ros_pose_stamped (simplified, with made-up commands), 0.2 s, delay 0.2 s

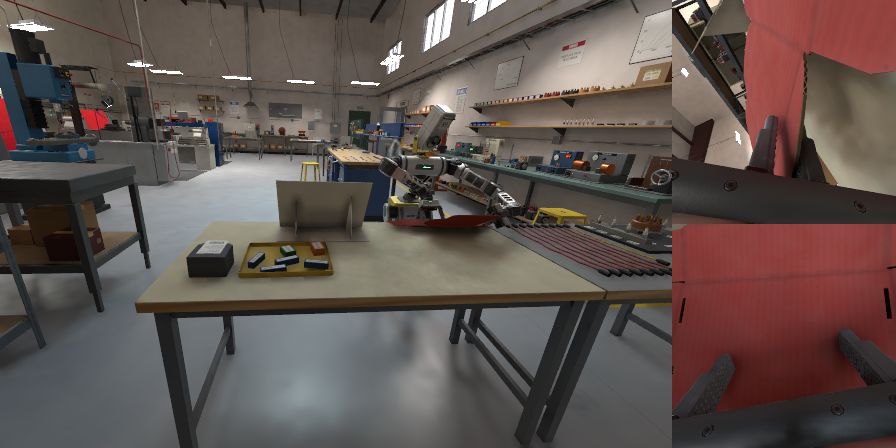R 405 -19 23, 69 15 -70, 22 -98 1, 110. L 630 119 90, 32 -92 -24, 50 38 -78, 15. Base. Camera 1845 -714 485, -94 9 -32, 8 100 5
right_pose: {position: {x: 0.4047, y: -0.0191, z: 0.0233}, orientation: {x: -0.917, y: -0.104, z: -0.383, w: 0.038}}
right_gripper: {position: 0.1096}
left_pose: {position: {x: 0.6296, y: 0.1194, z: 0.0903}, orientation: {x: 0.117, y: 0.778, z: -0.546, w: 0.289}}
left_gripper: {position: 0.0151}
base: {forward: 0.0000, left: 0.0000, turn_left: 0.000}

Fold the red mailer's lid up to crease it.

right_pose: {position: {x: 0.4065, y: -0.0190, z: 0.0046}, orientation: {x: -0.918, y: -0.103, z: -0.380, w: 0.041}}
right_gripper: {position: 0.1100}
left_pose: {position: {x: 0.5886, y: 0.1188, z: 0.1277}, orientation: {x: 0.290, y: 0.725, z: -0.523, w: 0.341}}
left_gripper: {position: 0.0148}
base: {forward: 0.0001, left: 0.0000, turn_left: 0.000}
